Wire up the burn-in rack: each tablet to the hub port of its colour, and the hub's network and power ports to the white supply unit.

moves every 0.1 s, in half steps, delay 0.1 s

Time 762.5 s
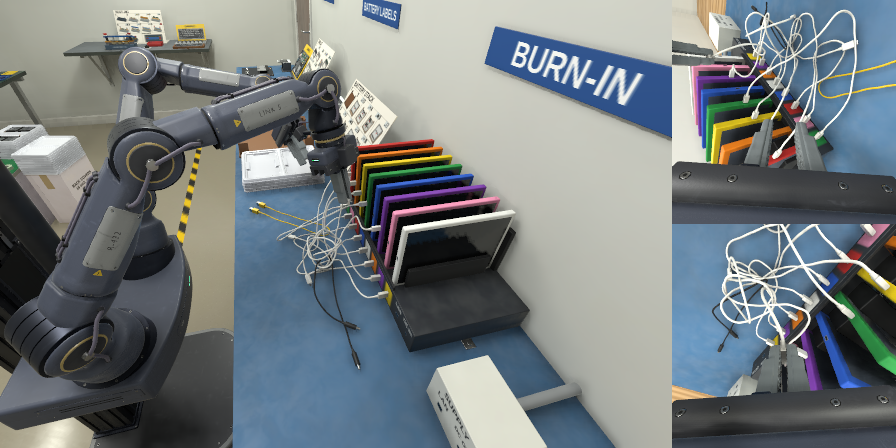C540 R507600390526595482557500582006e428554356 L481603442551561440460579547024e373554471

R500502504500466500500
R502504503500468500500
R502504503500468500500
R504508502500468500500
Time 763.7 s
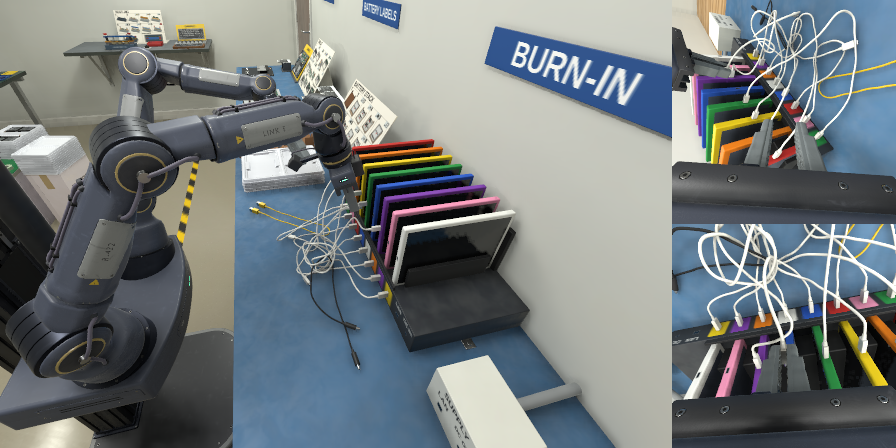C540 R513608394531595504486500599006e431551346 L481603442551561440460579547024e373554471

R521526503502490499500
R518526503500494500500
R514520500500496500500
R509508499
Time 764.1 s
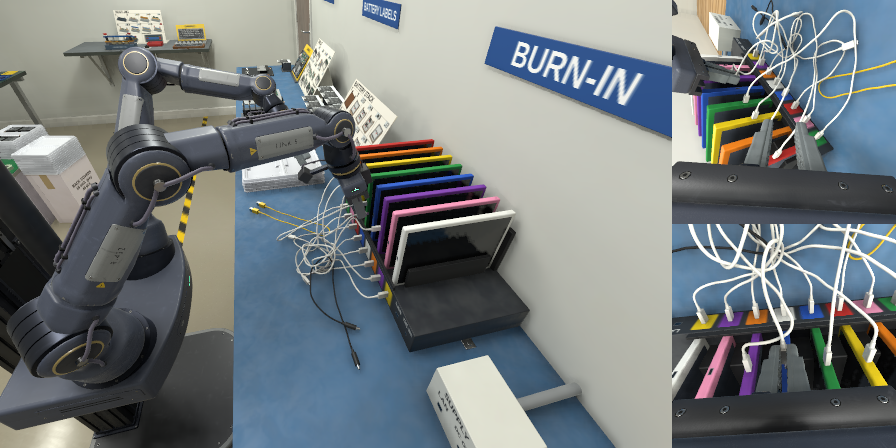C540 R517614395530595507478500597006e435555347 L481603442551561440460579547024e373554471

hold
hold
hold
R500500500
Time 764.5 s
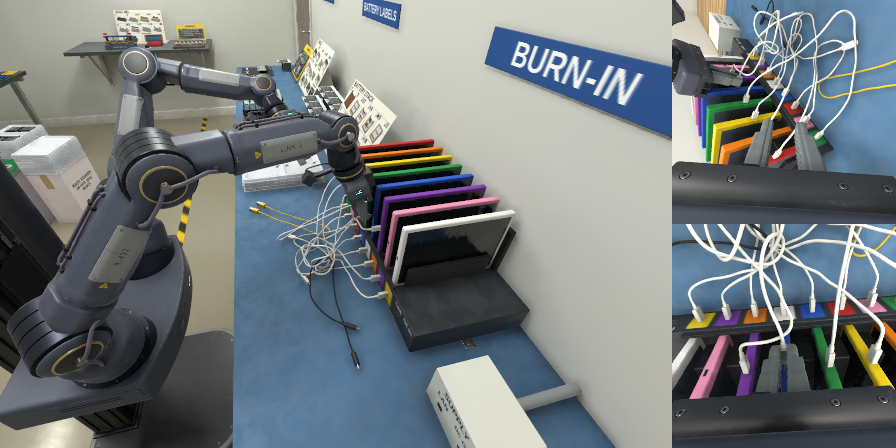C540 R519615395530595507477500597006e436556347 L481603442551561440460579547024e373554471

R501500502
hold
R502498499
hold
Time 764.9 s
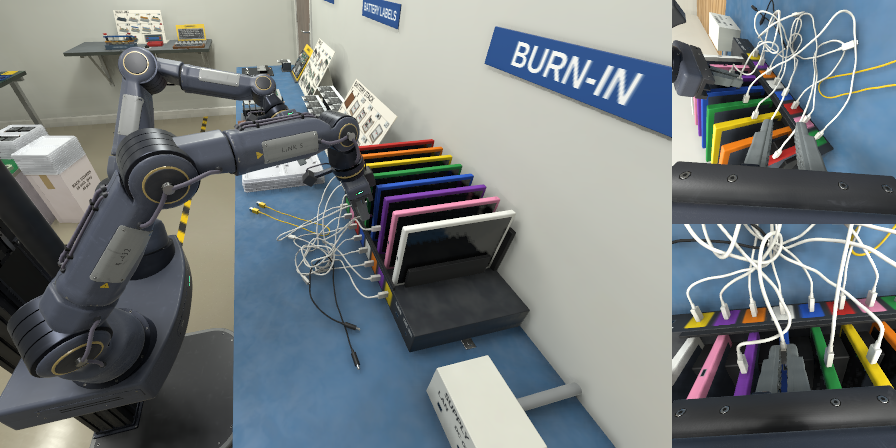C540 R519616396530595507477500597006e436556347 L481603442551561440460579547024e373554471

R502498499
R503498498
R503498498
R503498498
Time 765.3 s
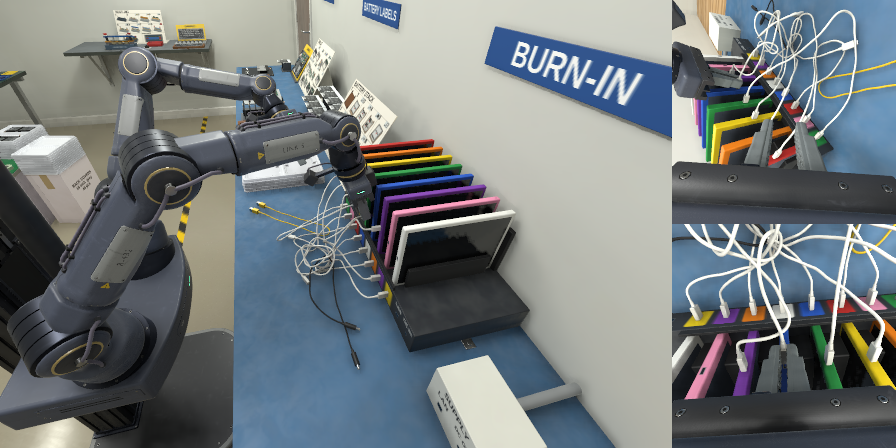C540 R520615396530595507477500597006e437557348 L481603442551561440460579547024e373554471

R504498500
R504498500
R507498500
R509498499
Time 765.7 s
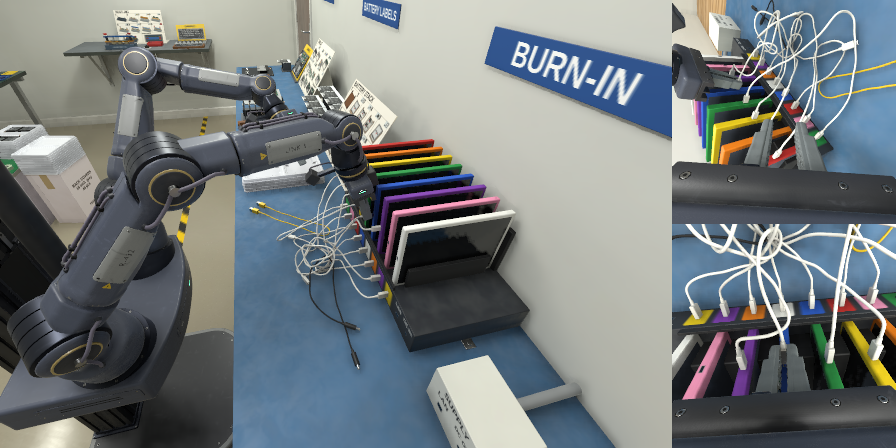C540 R520615396530595507477500597006e438558348 L481603442551561440460579547024e373554471

R510498501
R512498500
R513498501
R513500501
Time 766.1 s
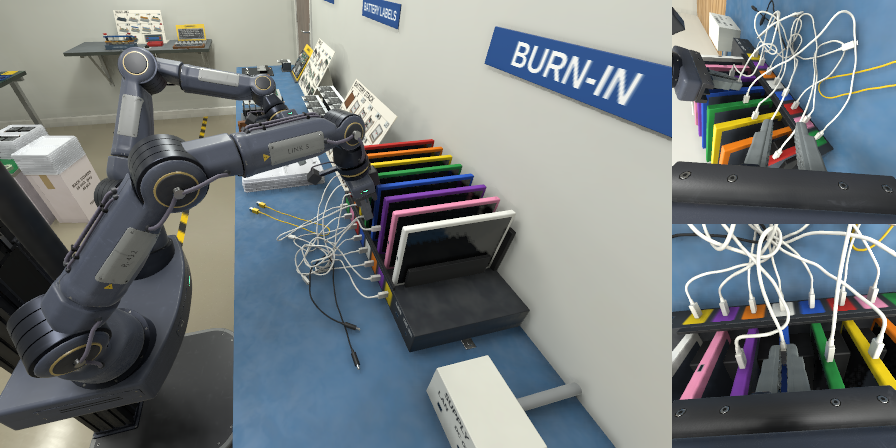C540 R521615396529595507477500597006e439559349 L481603442551561440460579547024e373554472

R510500501
R510500501
hold
hold
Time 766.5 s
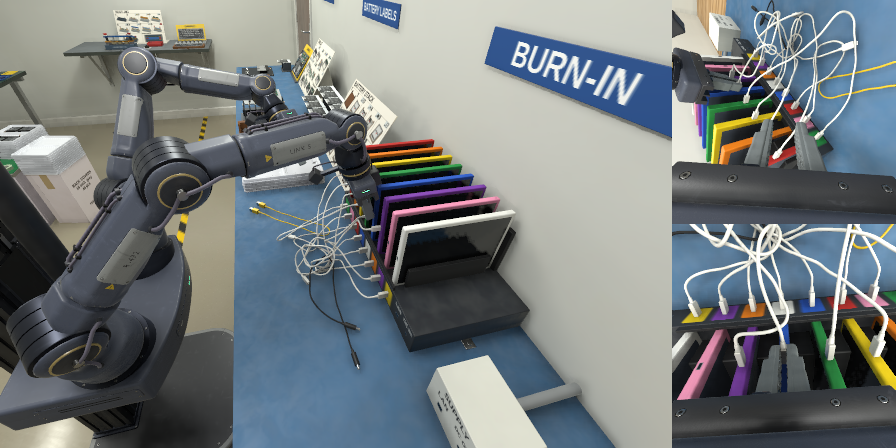C540 R522615396529596507477500597006e440560349 L480603442551561440460579547024e373554472

R504500500
R501500497
R496500498
R492500498
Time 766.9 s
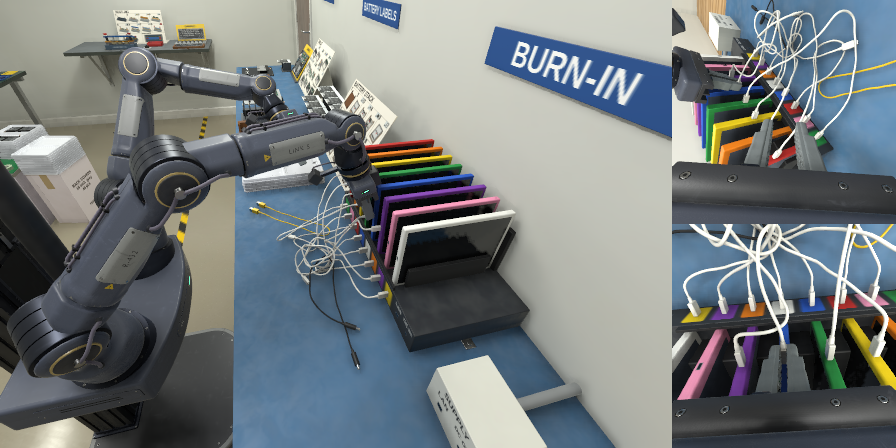C540 R522615396530595507477500597006e439559349 L481603442551561440460579547024e373554472

R491500497
hold
hold
hold
R496498498
